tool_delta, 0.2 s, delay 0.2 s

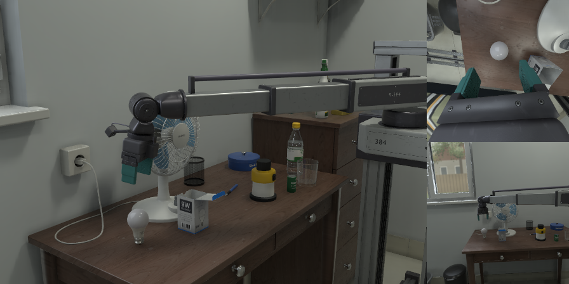R -206 365 1169, -14 99 5, 32 0 95, 76. Camera 1331, 0 23 97, 100 0 0

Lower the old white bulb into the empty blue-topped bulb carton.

R493500548
